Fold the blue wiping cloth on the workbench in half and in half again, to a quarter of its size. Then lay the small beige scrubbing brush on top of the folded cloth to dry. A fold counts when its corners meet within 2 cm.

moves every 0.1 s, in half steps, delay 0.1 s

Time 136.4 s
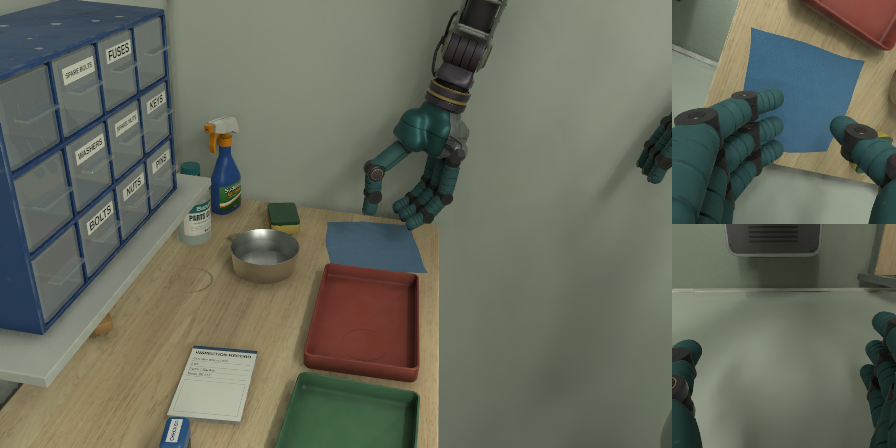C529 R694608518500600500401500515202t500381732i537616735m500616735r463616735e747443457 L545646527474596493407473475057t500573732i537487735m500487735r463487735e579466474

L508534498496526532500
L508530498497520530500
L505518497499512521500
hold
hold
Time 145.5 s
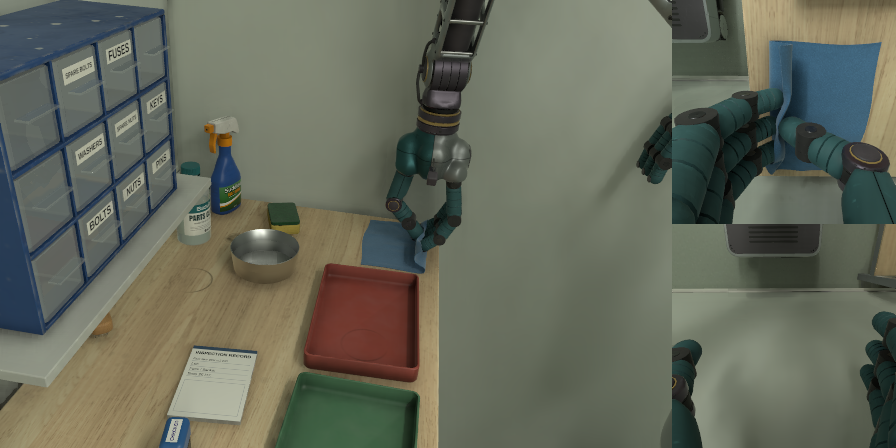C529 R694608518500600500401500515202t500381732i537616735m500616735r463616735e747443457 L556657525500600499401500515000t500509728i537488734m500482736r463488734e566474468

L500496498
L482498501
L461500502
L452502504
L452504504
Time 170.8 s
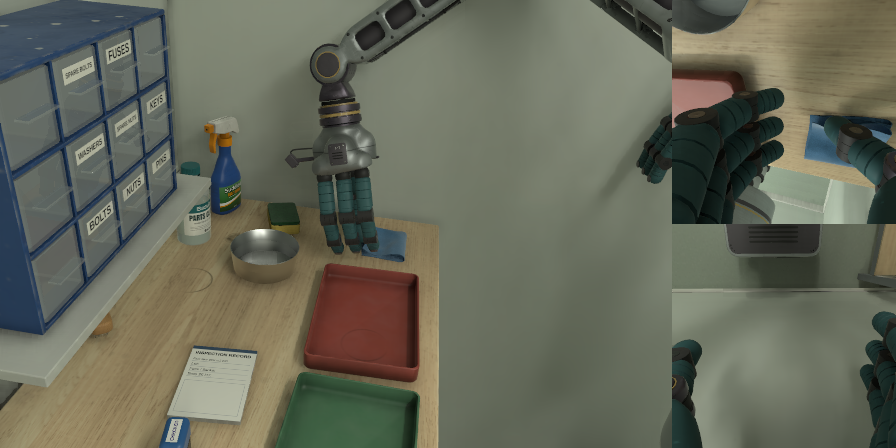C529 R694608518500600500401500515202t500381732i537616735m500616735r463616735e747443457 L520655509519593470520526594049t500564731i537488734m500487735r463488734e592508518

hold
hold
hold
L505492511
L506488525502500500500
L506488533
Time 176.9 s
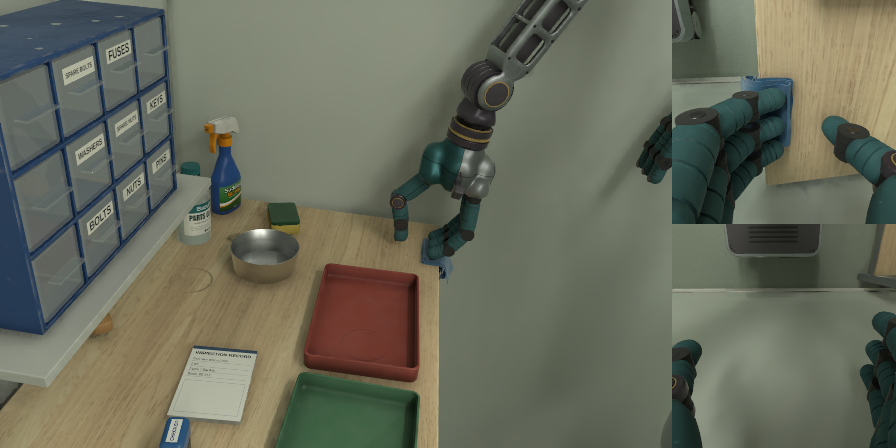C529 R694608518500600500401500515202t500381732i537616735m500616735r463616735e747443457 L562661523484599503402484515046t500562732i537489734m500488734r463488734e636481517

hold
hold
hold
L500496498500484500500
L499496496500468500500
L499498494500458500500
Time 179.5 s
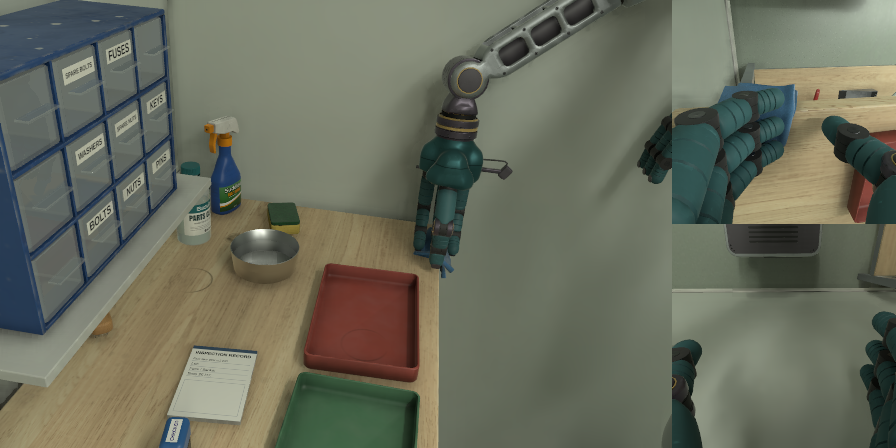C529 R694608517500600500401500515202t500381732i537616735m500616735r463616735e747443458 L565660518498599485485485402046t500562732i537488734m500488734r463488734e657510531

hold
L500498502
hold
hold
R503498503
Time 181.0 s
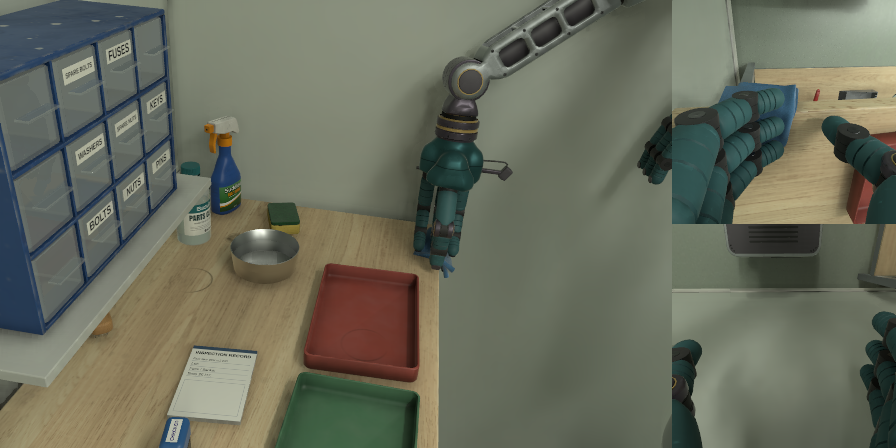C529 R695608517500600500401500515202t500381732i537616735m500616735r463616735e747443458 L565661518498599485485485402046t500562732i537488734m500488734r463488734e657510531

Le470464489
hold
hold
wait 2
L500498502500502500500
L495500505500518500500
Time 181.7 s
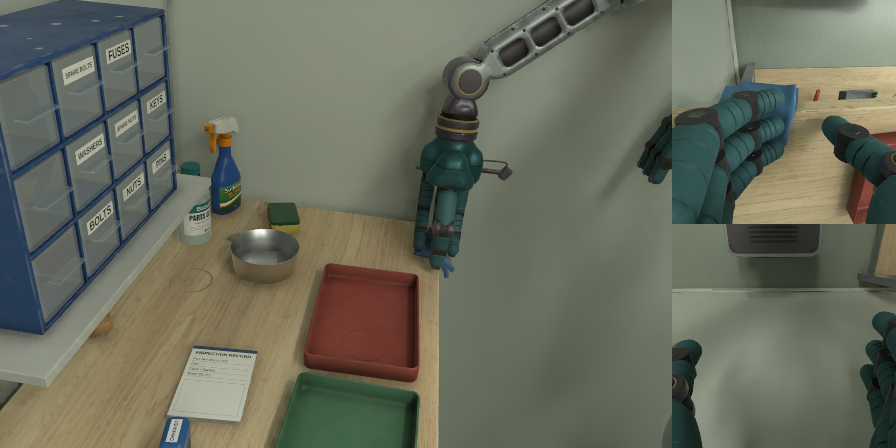C529 R694608517500600500401500515202t500381732i537616735m500616735r463616735e747443458 L565661518498599485485485402046t500562732i537488734m500488734r463488734e657510531

L489498507498534500500
L500498502500500500500
hold
hold
hold
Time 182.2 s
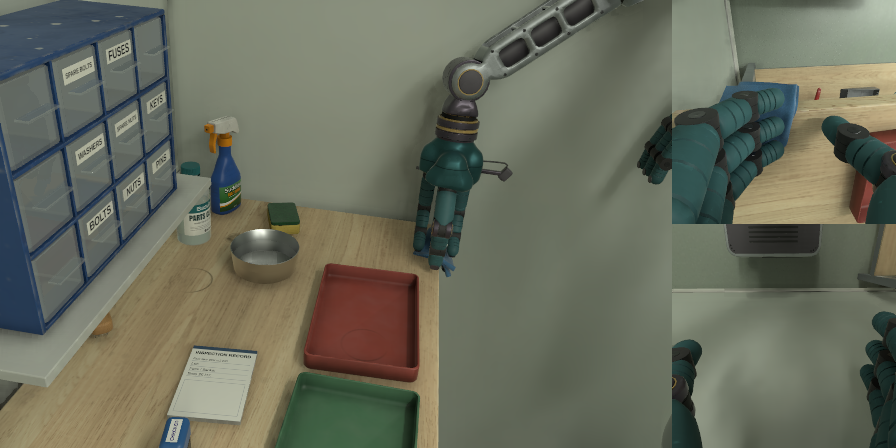C529 R695608517500600500401500515202t500381732i537616735m500616735r463616735e747443458 L565661518498599485483485403046t500562732i537488734m500488734r463488734e657509531

hold
hold
Le482478494
Le468462488
R502498501
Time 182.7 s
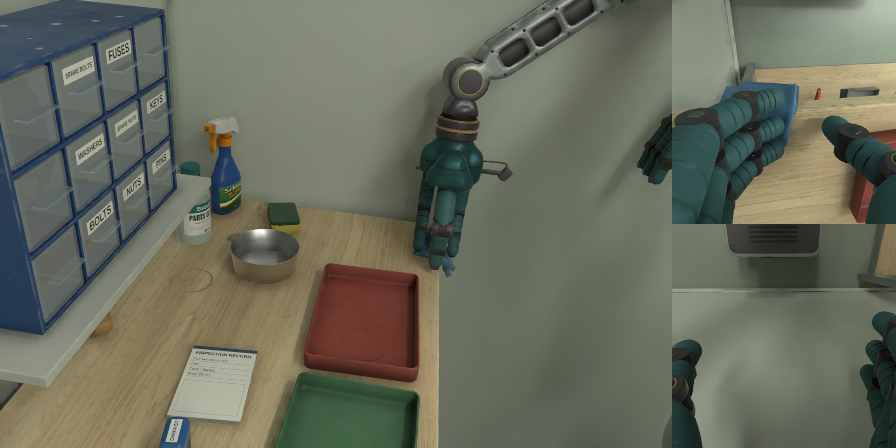C529 R694608517500600500401500515202t500381732i537616735m500616735r463616735e747443458 L565661518498599485483485403046t500562732i537488734m500488734r463488734e656509531

hold
hold
L493500489498524500500
L484500479496548501500
R502498501 L500498502500500500500
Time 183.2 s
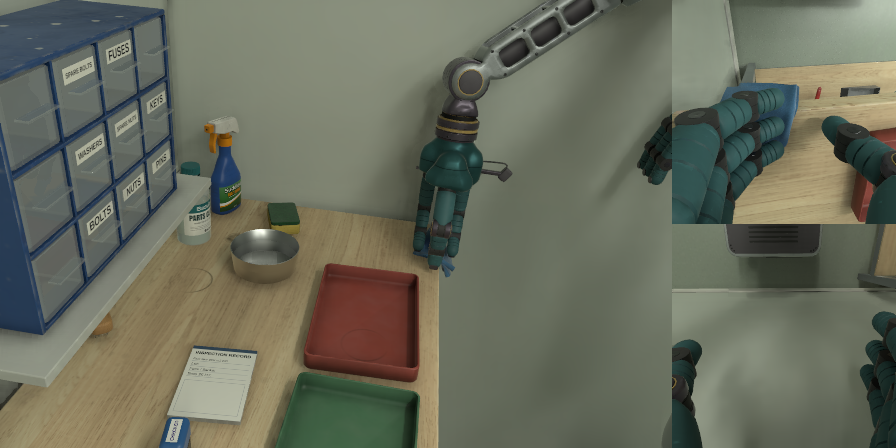C529 R695608517500600500401500515202t500381732i537616735m500616735r463616735e747444458 L564661517497599485478485404046t500562732i537488734m500488734r463488734e656509531

hold
hold
R500498502 L502498501
hold
hold
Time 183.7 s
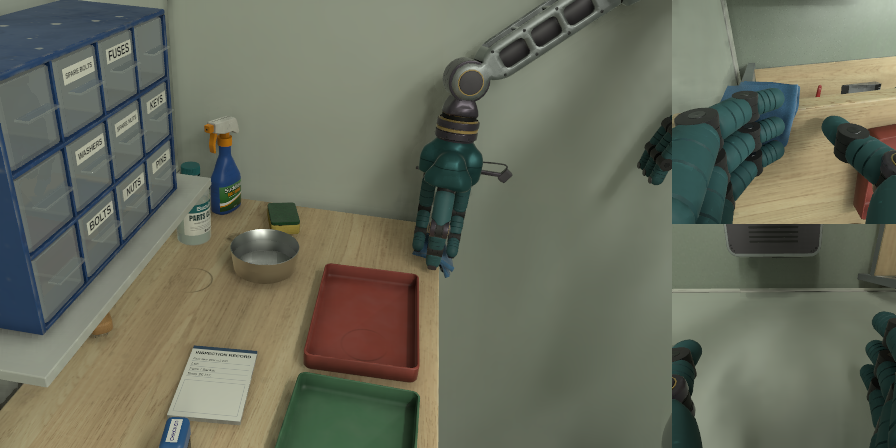C529 R695609517500600500401500515202t500381732i537616735m500616735r463616735e747444458 L564661518497599485478485404046t500562732i537488734m500488734r463488734e656509531

L502498500e482482494
Le470466489
L500498500e466462488
hold
L502498500e468470489
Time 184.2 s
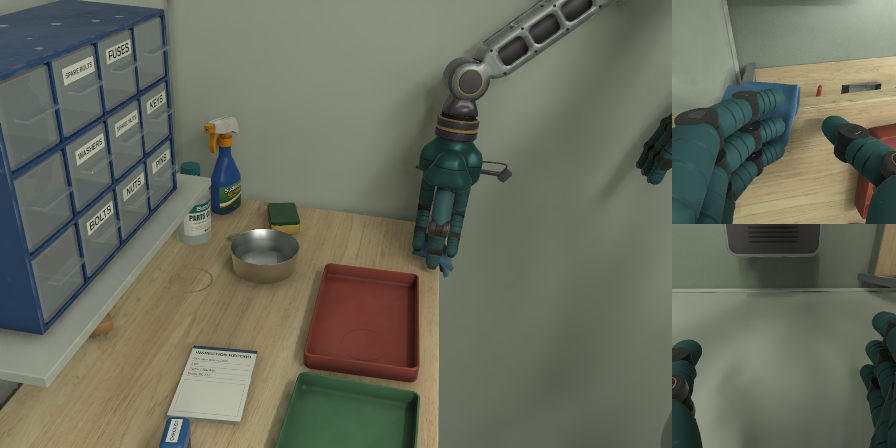C529 R694609518500600500401500515202t500381732i537616735m500616735r463616735e747443458 L564661518497599485478485404045t500562732i537488734m500489734r463489734e654506530

L501498498
L501496498e510516506
L501496496e531540515
L503496497
R502496500
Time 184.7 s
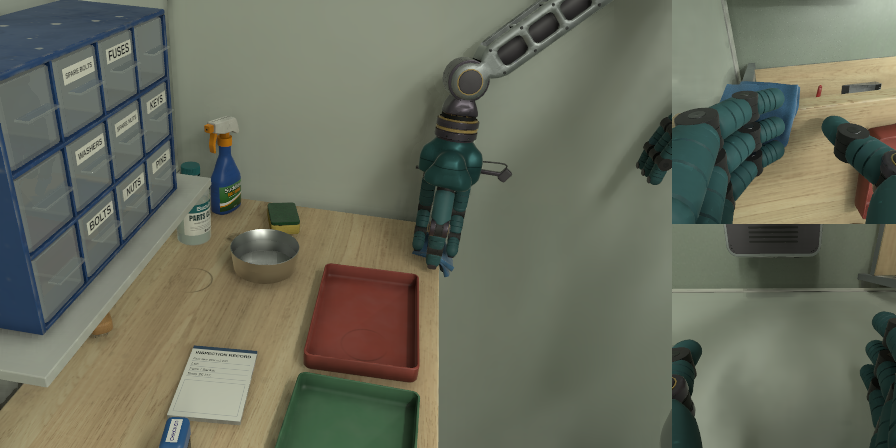C529 R694609518500600500401500515202t500381732i537616735m500616735r463616735e747443457 L564661518497599485479485404046t500562732i537488734m500488734r463488734e654505530

L502498500
hold
hold
hold
L498498499500516500500
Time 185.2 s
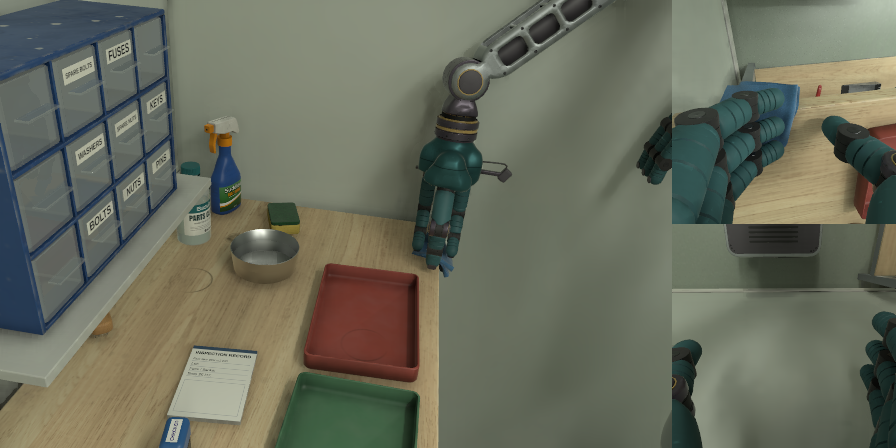C529 R694608518500600500401500515202t500381732i537616735m500616735r463616735e747443457 L564661518497599485479485404046t500562732i537488734m500488734r463488734e654505530

L492498500500534500500
L486496502500544500500
L484496500500546500500
L483496498500548502500
L485494498500550502500
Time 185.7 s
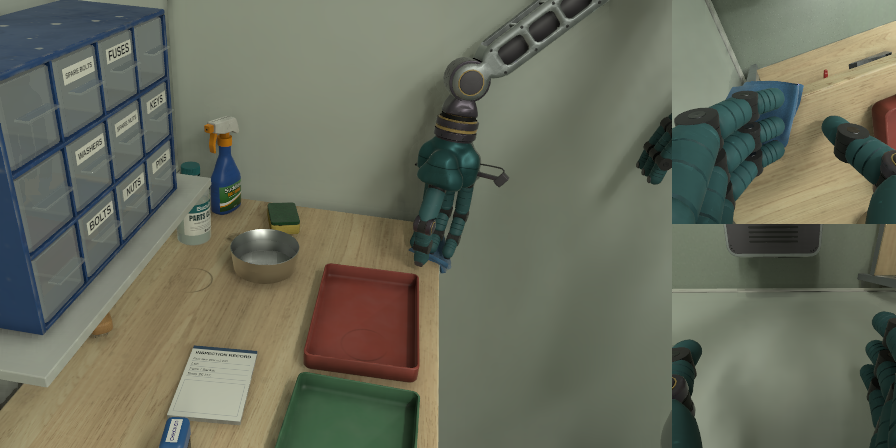C529 R695609518500600499401500515202t500381732i537616735m500616735r463616735e747443457 L561661519493599486452485414046t500562732i537488734m500488734r463489734e651502528

R503498497 L485494498498548500500
L484496500498548500500
L486496503500548500500
R501496498 L488496503500548502500
L491496504500548502500
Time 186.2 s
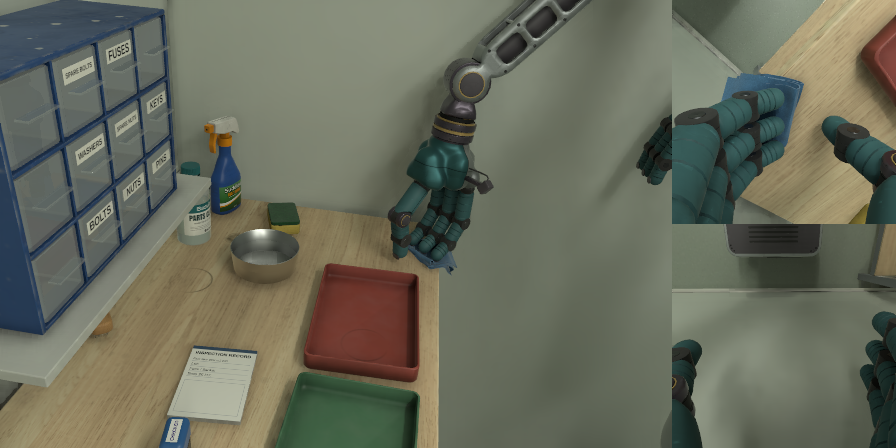C529 R695609518500600499401500515202t500381732i537616735m500616735r463616735e747443457 L557661519488599490419484444046t500562732i537488734m500488734r463488734e645495525

L494496508500548502500
L494496510502548500500
L494496510502548500500
L494496508502548500500
L496496507500546500500
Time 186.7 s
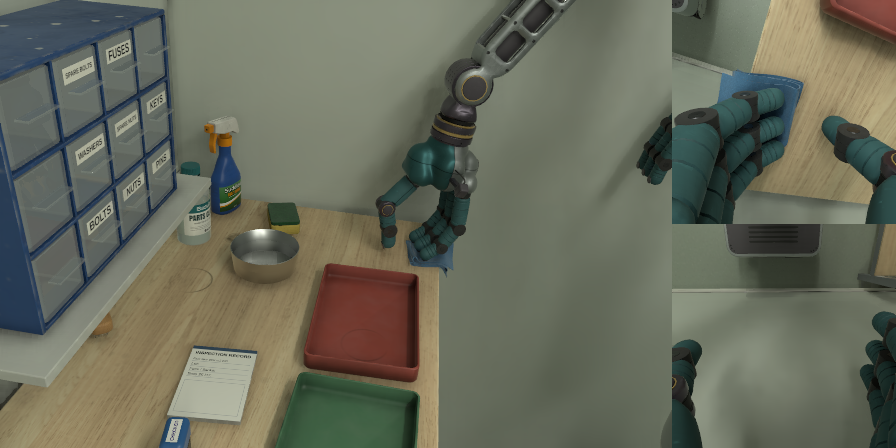C529 R695609518500600499401500515202t500381732i537616735m500616735r463616735e747443457 L554661522484599497403484485046t500562732i537488734m500488734r463488734e634486519

L495496505500538500500
L498496507502528500500
L499496502502514500500
hold
hold
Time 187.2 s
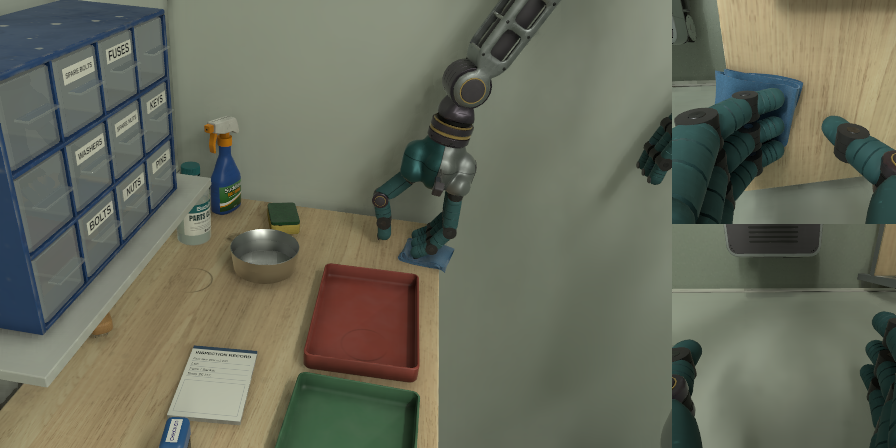C529 R694609518500600499401500515202t500381732i537616735m500616735r463616735e747443457 L553661524484599501402484515046t500562732i537488734m500488734r463488734e624480514

hold
L501498496500490502500
L501498496500480502500
L501496498502472500500
L501498498502470500500
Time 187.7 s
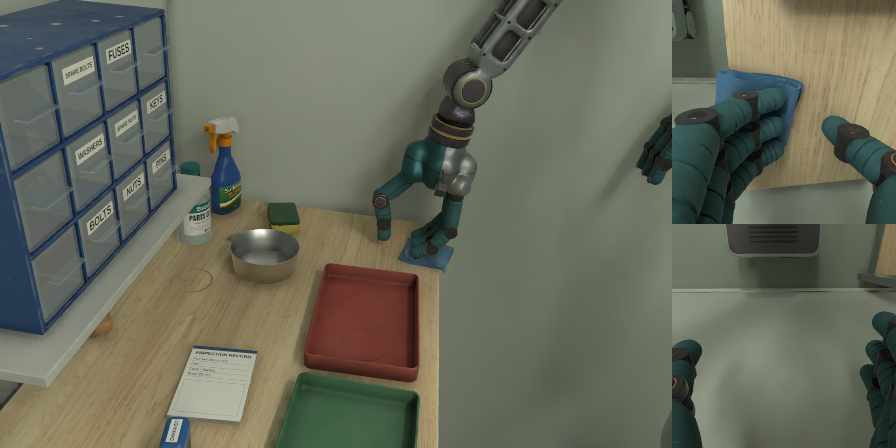C529 R694609518500600500401500515202t500381732i537616735m500616735r463616735e747443457 L552661523484599501402484508046t500562732i537488734m500488734r463488734e626481515

L499498496500474500500
L501496498500482500500
L501484498500490502500
L501472498
L501466498
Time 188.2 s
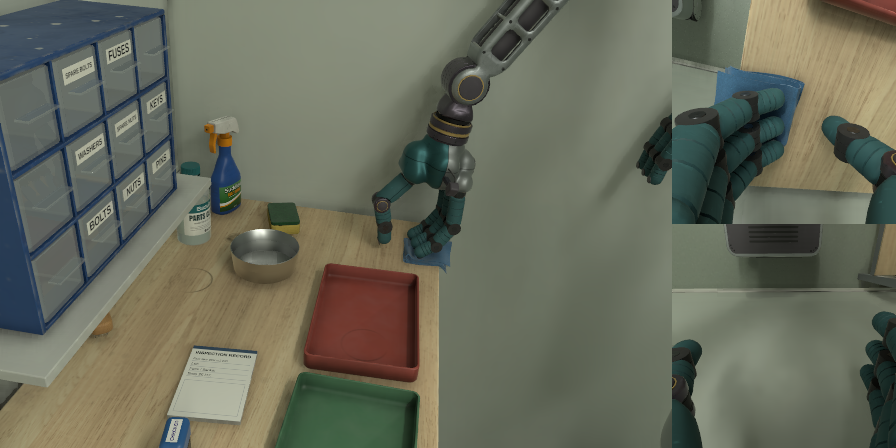C529 R694609518500600500401500515202t500381732i537616735m500616735r463616735e747443457 L552660523484599498402484488046t500562732i537488734m500488734r463488734e632485518

L502472500
L502484500
hold
hold
hold
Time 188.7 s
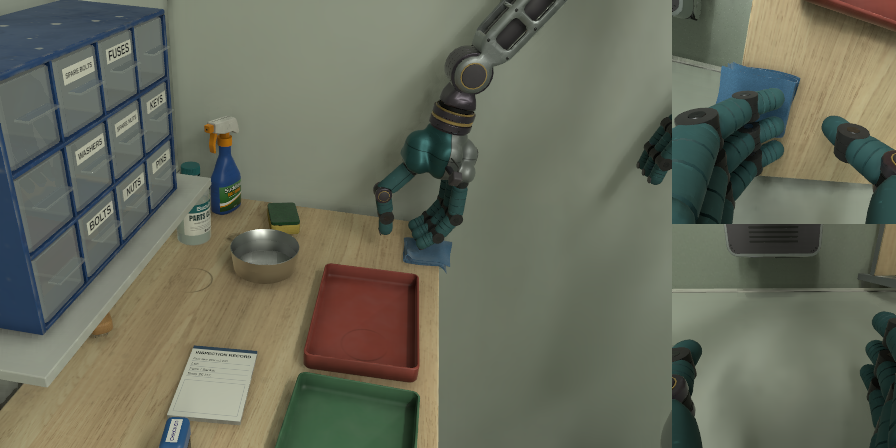C529 R695609518500600500401500515202t500381732i537616735m500616735r463616735e747443457 L552655524484599498402484488046t500562732i537488734m500488734r463488734e635482517

L517496494500510502500t500480500i500474500m500474500r500474500
L532498490499520504500t500485500i500477500m500477500r500477500
L545498489500528506500t500494500i500471500m500471500r500471500
L547498488500530506500t500508500i500476500m500476500r500476500
L540500488502526508500t500511500i500478500m500478500r500478500
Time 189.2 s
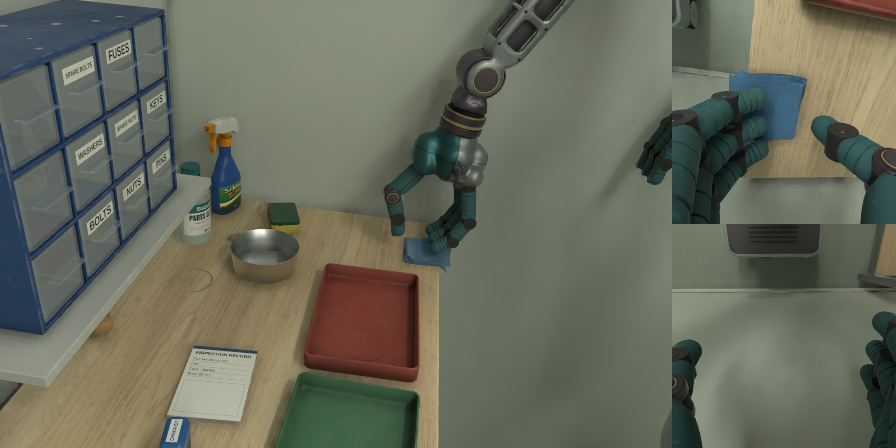C529 R695609518500600499401500515202t500381732i537616735m500616735r463616735e747443457 L557656523481598500402481501057t500549732i537464734m500464734r463464734e635477513

L534504489502518508500i500487500m500487500r500487500
L530510488500508508500
L531510490500502508500e418482461
L530510488502500508500e402488457
L523502492504500507500t500501500e414494462
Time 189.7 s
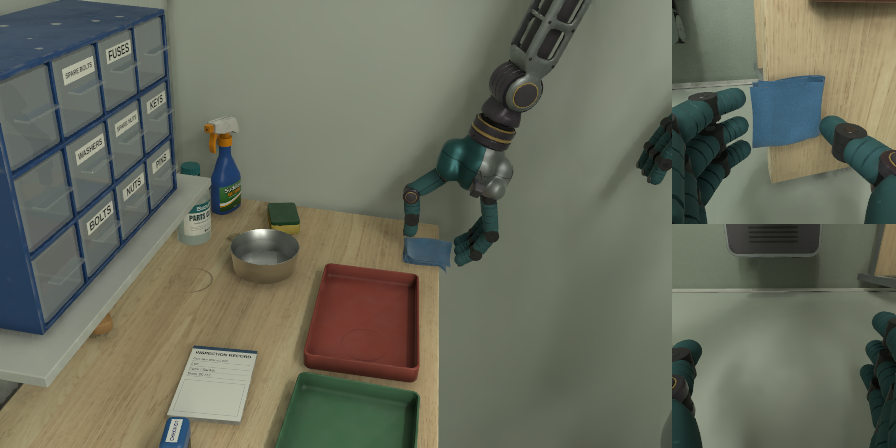C529 R695609518500600500401500515202t500381732i537616735m500616735r463616735e747443457 L566658521472596503405472515089t500560732i537443735m500443735r463443735e619468502

L515500496503500503500e452502481
hold
hold
hold
hold
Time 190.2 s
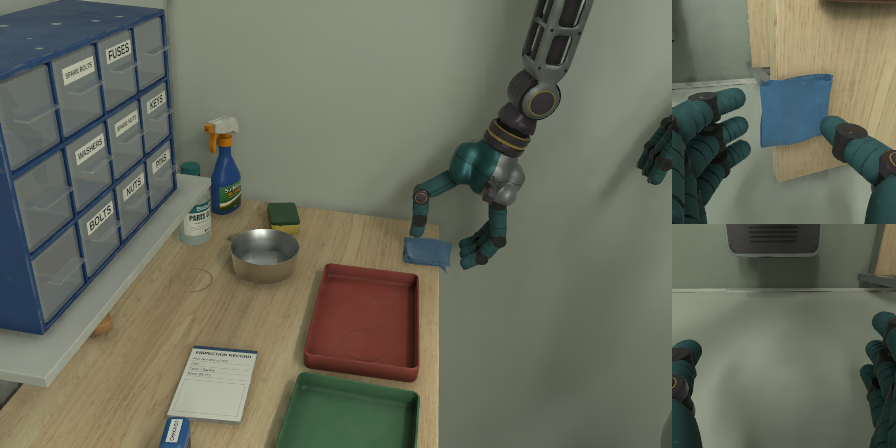C529 R695609518500600500401500515202t500381732i537616735m500616735r463616735e747443457 L569658521468595504406468514089t500560732i537443735m500443735r463443735e608467496

hold
L501498496
hold
hold
hold
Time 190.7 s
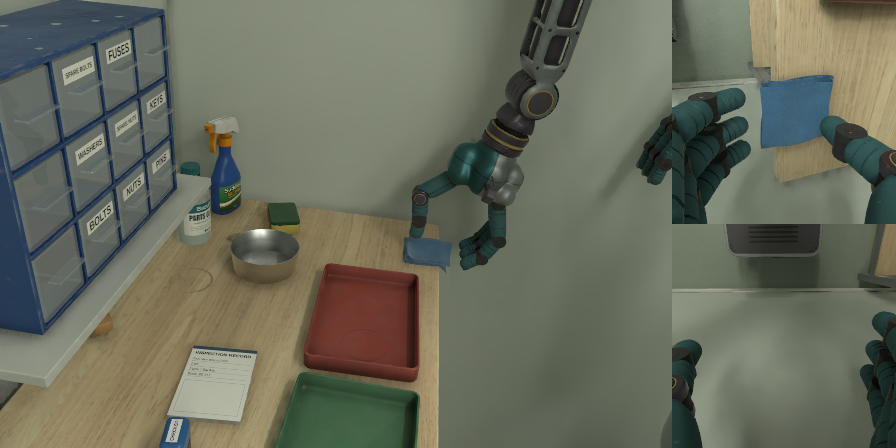C529 R695609518500600500401500515202t500381732i537616735m500616735r463616735e747443457 L569659520469595504406468514089t500560732i537443735m500443735r463443735e607467496

L500500494506500500500
L500504492515500500500
L499504494520500499500
L500502498522500498500
L502502500524500498500
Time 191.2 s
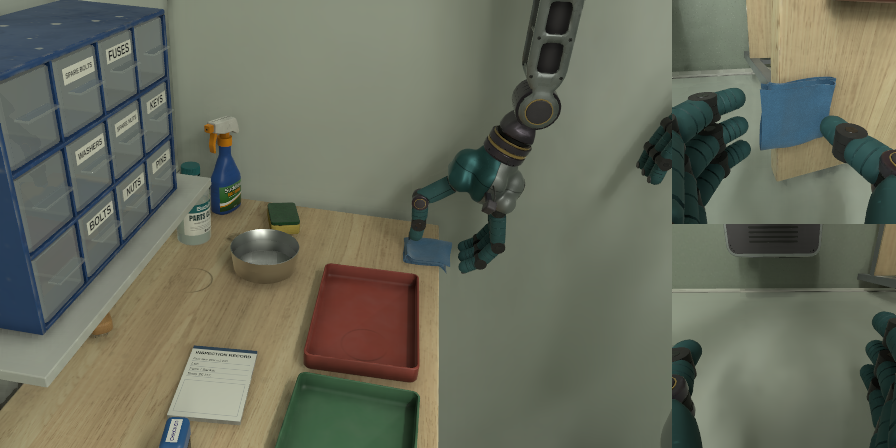C529 R694609518500600500401500515202t500381732i537616735m500616735r463616735e747443457 L568660520468594513406466510089t500560732i537443735m500443735r463443735e596468491

L501504498524500498500
L501504498522500498500
L501504498520502499500
L503504497518502497500
L503506497516502498500e443532478
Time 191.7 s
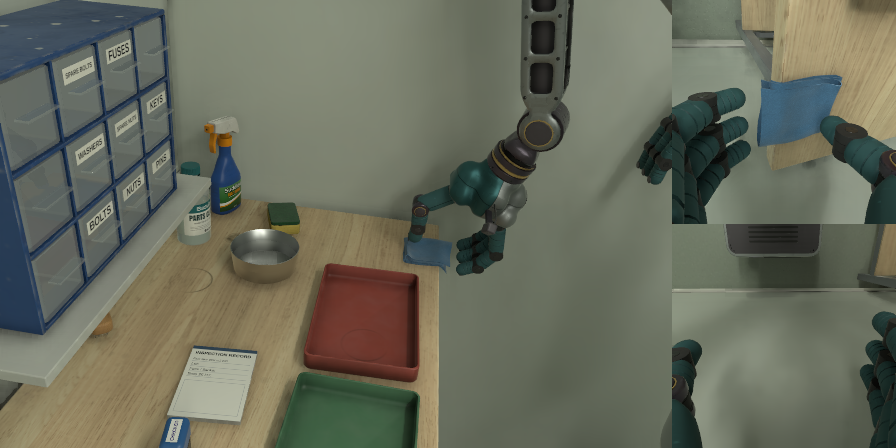C529 R695609518500600500401500515202t500381732i537616735m500616735r463616735e747443457 L568662520467590529407464503089t500560732i537443735m500443735r463443735e579474484

L503504497516502498500e429538464
L503506497514502498500e420544454
L503508495512502497500e416550447
L503508495510502498500e417554441
L498504500510500499500e420554436
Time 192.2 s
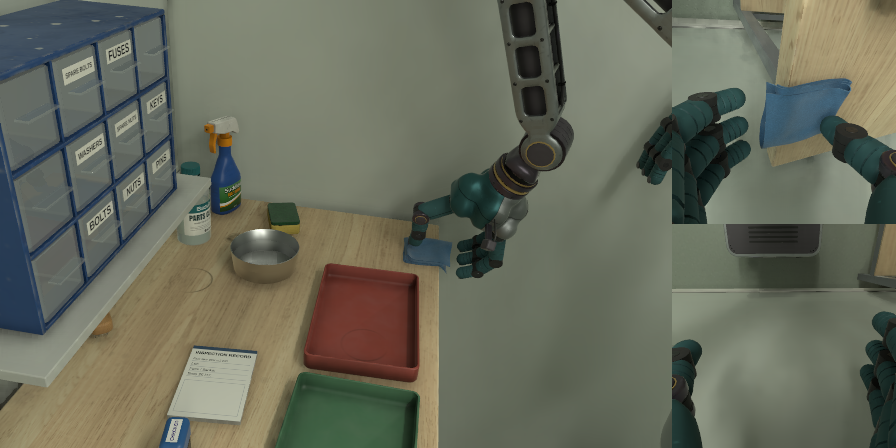C529 R695609518500600500401500515202t500381732i537616735m500616735r463616735e747443457 L569664520468586538406465500089t500560732i537443735m500443735r463443735e563483475

L498510500508500500500e436554452
L498516499e454548473
L500512498
hold
hold
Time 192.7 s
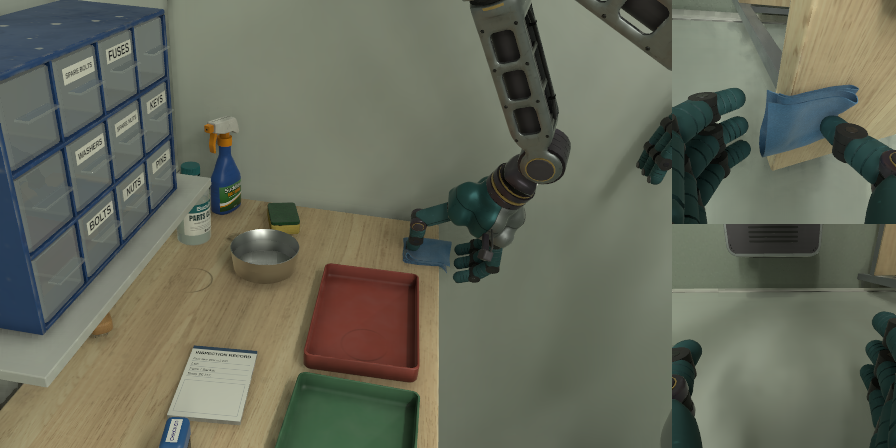C529 R694609518500600500401500515202t500381732i537616735m500616735r463616735e747443457 L568667521467585542406465498089t500560732i537443735m500443735r463443735e550493467

hold
hold
hold
L504498499
Lt500501500
L502496500
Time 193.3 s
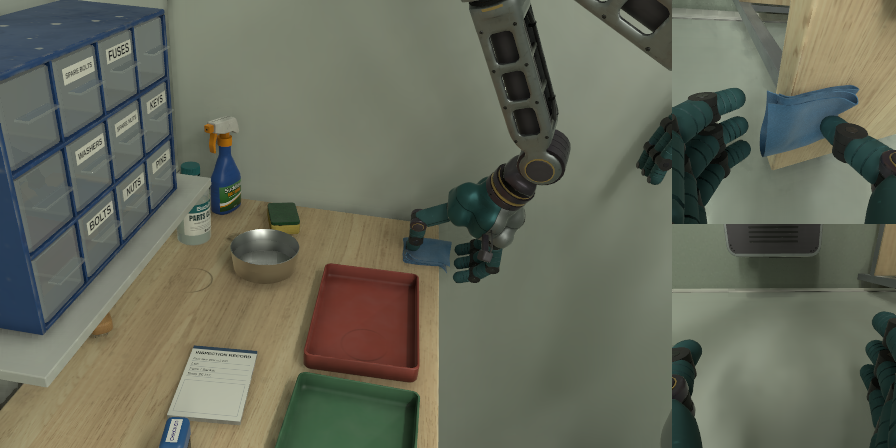C529 R694609518500600500401500515202t500381732i537616735m500616735r463616735e747443457 L568667521468585542406465498089t500560732i537443735m500443735r463443735e550494466

hold
hold
hold
L499492496494504491500
L497488495488506485500e516450467
L492484494484508477500
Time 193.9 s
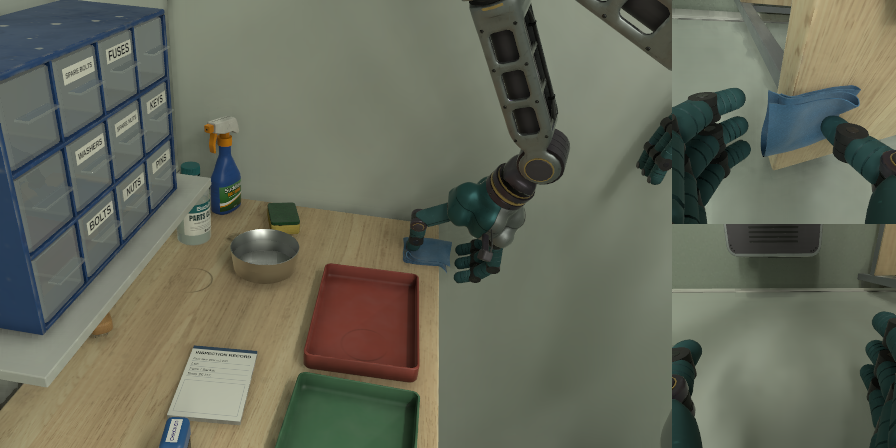C529 R694609518500600499401500515202t500381732i537616735m500616735r463616735e747443457 L568667521469586541406467500091t500561732i537442735m500442735r463442735e551492465

L490482494481510476500t500499500
L491480496481510474500
L491480498481508474500
L492484500484506477500
L492488502487504483500
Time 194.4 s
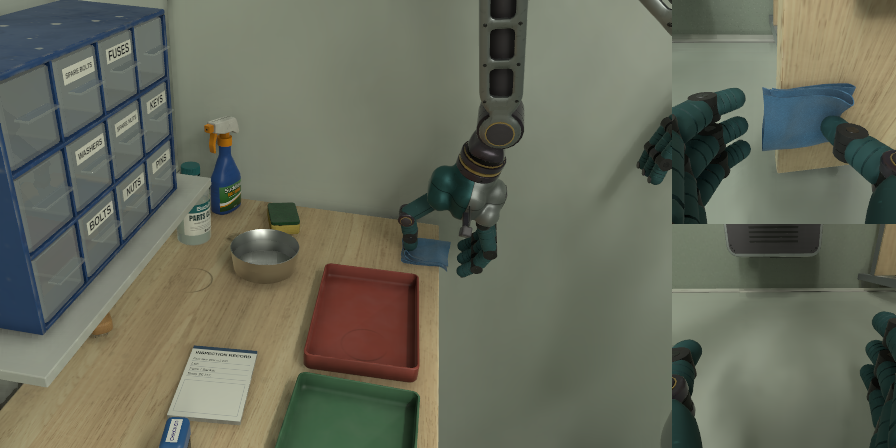C529 R695609518500600500401500515202t500381732i537616735m500616735r463616735e747443457 L566664519490595529402487511090t500561732i537442735m500442735r463442735e561475460

L494490501490502486500
L494490501490502486500
L492490500488504485500e552494567
L490490501487504483500e548502568
L484490500485504483500e540510566
